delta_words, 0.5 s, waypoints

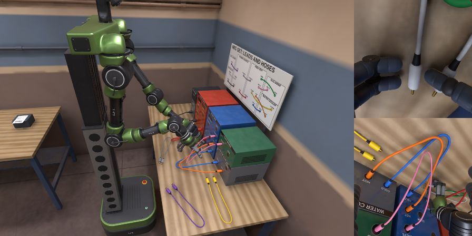R 111 799 824, 17 95 26, -84 0 55, 126, tips 0 -75 146, 12 74 147, -12 74 147. L 208 1058 1105, 5 99 -11, 89 0 46, 24, tips 0 21 130, 12 -20 131, -12 -20 130. Base. Camera 1061, 2 56 83, 100 -4 0

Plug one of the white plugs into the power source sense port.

R right 0t500500500i500500500m500500500 L right 2 down 1 away 1 close 11t500493500i500506500m500506500 B500500500
